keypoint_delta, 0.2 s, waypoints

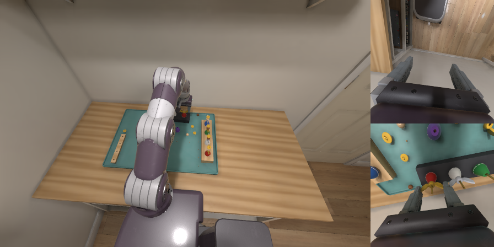R -8 694 651, 2 98 21, -99 0 14, 53. L -468 517 -132, 0 100 0, -7 0 -100, 94. Base. Head -86 52. Camera 1592, 0 79 61, 100 0 0

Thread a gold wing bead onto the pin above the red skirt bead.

R501500499515500500485500504 L500500500 B500500500 E501500
